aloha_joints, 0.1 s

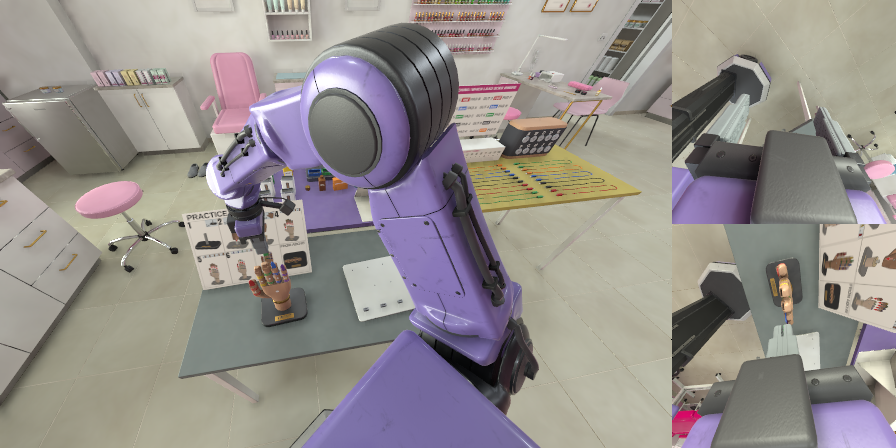R joints 154 -9 8 100 22 -63 -35, 504 -157 355, -1 -1 -100, 87 -49 0, 1. L joints 123 113 79 132 34 148 -122, 299 440 369, 0 0 -100, 99 12 0, 94. Torso joints 842. Head -42 45. Camera 111 -54 801, 53 -47 -71, -67 -74 0
[2.143, 1.967, 1.380, 2.306, 0.592, 2.587, -2.130, 1.00, 2.682, -0.157, 0.140, 1.737, 0.382, -1.098, -0.614, 0.01, 0.842, -0.733, 0.785]

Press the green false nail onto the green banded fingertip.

[2.143, 1.967, 1.381, 2.306, 0.592, 2.589, -2.130, 1.00, 2.640, -0.177, 0.148, 1.698, 0.389, -1.084, -0.606, 0.00, 0.842, -0.732, 0.786]
